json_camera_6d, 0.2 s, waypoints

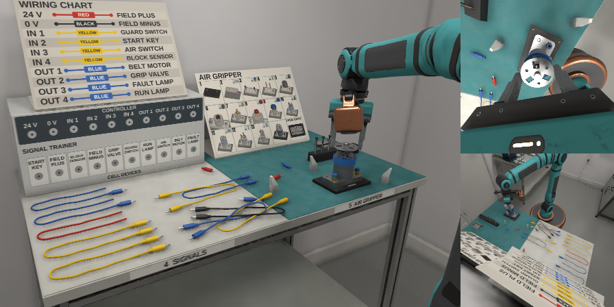R 332 -30 1124, -2 94 35, 92 16 -36, 64. Base. Camera 485, 2 -94 -35
{"arm": {"position": [0.332, -0.030, 1.124], "rotation": [0.396, -0.317, 0.862, 0.918, 0.159, -0.363], "gripper": 0.064}, "base": [0.000, 0.000, 0.000]}

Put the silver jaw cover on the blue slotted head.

{"arm": {"position": [0.333, -0.026, 1.125], "rotation": [0.396, -0.317, 0.862, 0.918, 0.156, -0.364], "gripper": 0.054}, "base": [0.000, 0.000, 0.000]}
